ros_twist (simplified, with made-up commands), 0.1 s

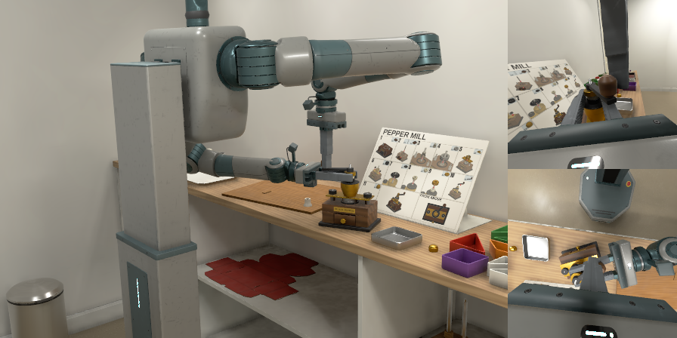R 448 -86 204, 0 0 -100, 3 100 0, 0. L 516 -127 160, 41 -91 0, -91 -41 0, 35. Base. Camera -842 -1400 607, 59 78 -22, 79 -61 -3

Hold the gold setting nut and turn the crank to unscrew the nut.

right_twist: {linear: {x: 0.113, y: 0.081, z: 0.000}, angular: {x: 0.00, y: 0.00, z: 0.00}}
right_gripper: {position: 0.000}
left_twist: {linear: {x: 0.000, y: 0.000, z: 0.000}, angular: {x: 0.00, y: 0.00, z: 0.00}}
left_gripper: {position: 0.020}
cmd_vel: {linear: {x: 0.000, y: 0.000}, angular: {z: 0.00}}
